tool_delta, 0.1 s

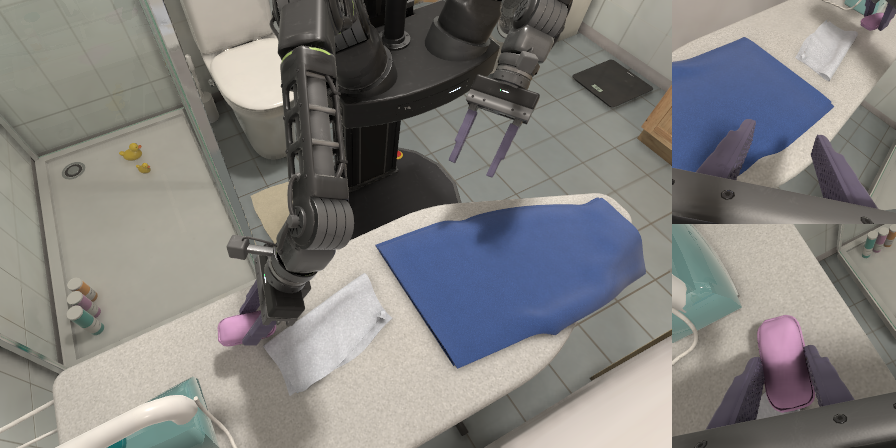R -169 676 259, -50 85 -18, -23 7 97, 43. L 224 607 532, -39 67 -63, -85 -1 52, 60. Camera 1625, -4 83 56, 100 4 0

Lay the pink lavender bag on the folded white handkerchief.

R458490475508499487498 L500500500
